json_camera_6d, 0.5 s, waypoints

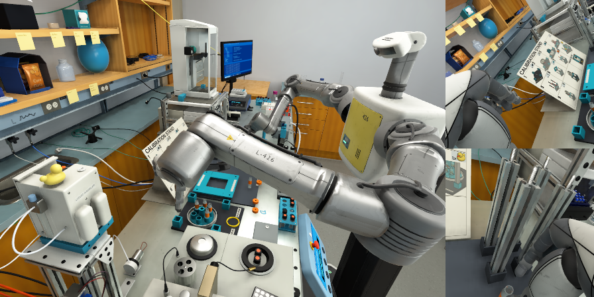R 73 0 1384, -24 92 31, -59 -39 70, 15, tips 15 29 134, 17 72 136, 7 47 80, -11 44 71. L -127 102 620, -15 74 65, 43 64 -63, 104, tips 9 10 133, 25 -112 135, 6 -113 135, -11 -113 131. Base. Camera 731, 3 -89 -46
{"right": {"position": [0.073, 0.000, 1.384], "rotation": [-0.768, 0.017, -0.640, -0.595, -0.386, 0.705], "gripper": 0.015, "thumb": [0.015, 0.029, 0.134], "index": [0.017, 0.072, 0.136], "middle": [0.007, 0.047, 0.080], "ring": [-0.011, 0.044, 0.071]}, "left": {"position": [-0.127, 0.102, 0.620], "rotation": [0.889, -0.191, 0.416, 0.434, 0.640, -0.634], "gripper": 0.104, "thumb": [0.009, 0.010, 0.133], "index": [0.025, -0.112, 0.135], "middle": [0.006, -0.113, 0.135], "ring": [-0.011, -0.113, 0.131]}, "base": [0.000, 0.000, 0.000]}

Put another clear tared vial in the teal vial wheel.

{"right": {"position": [0.070, 0.031, 1.397], "rotation": [-0.768, 0.017, -0.640, -0.595, -0.386, 0.705], "gripper": 0.014, "thumb": [0.015, 0.028, 0.134], "index": [0.017, 0.073, 0.136], "middle": [0.007, 0.046, 0.080], "ring": [-0.011, 0.044, 0.071]}, "left": {"position": [-0.128, 0.102, 0.621], "rotation": [0.889, -0.192, 0.416, 0.434, 0.640, -0.634], "gripper": 0.104, "thumb": [0.009, 0.010, 0.133], "index": [0.025, -0.112, 0.135], "middle": [0.006, -0.113, 0.135], "ring": [-0.011, -0.113, 0.131]}, "base": [0.000, 0.000, 0.000]}
